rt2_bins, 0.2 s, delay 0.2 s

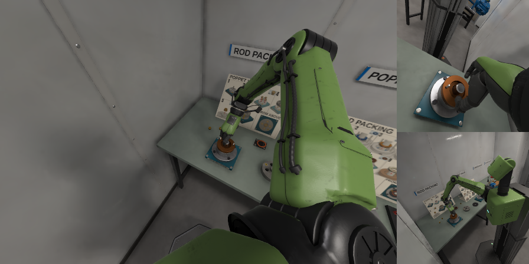R 429 -355 131, 1 -1 -100, -46 89 -2, 35, tips 15 12 116, 15 79 112, 6 44 74, -10 41 65. Base. Head -26 49. Camera 120 -34 663, 59 -29 -75, -44 -90 0

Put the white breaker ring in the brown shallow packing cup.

0 128 128 130 128 128 128 160 128 128 128 128 128 128 128 128 128 128 128 128 128 128 128 128 128
